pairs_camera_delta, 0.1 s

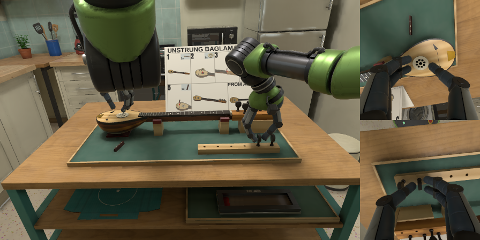R 233 46 668, 0 90 44, -100 -2 3, 15, tips 0 -16 145, 12 15 147, -12 16 147. L -206 -48 767, 5 90 44, -92 -13 37, 34, tips 0 26 145, 12 -25 146, -12 -25 147. Base. Camera 1289, -5 -90 -44

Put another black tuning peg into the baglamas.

R: position x=+1 y=+0 z=-1 thumb thumb_x=+0 thumb_y=+0 thumb_z=+0 index index_x=+0 index_y=+0 index_z=+0 middle middle_x=+0 middle_y=-1 middle_z=-1 | L: position x=+0 y=+0 z=+0 grip=-1 thumb thumb_x=+0 thumb_y=+0 thumb_z=+0 index index_x=+0 index_y=+0 index_z=+0 middle middle_x=+0 middle_y=+0 middle_z=+0 | base forward=+0 left=+0 turn_left=+0.0
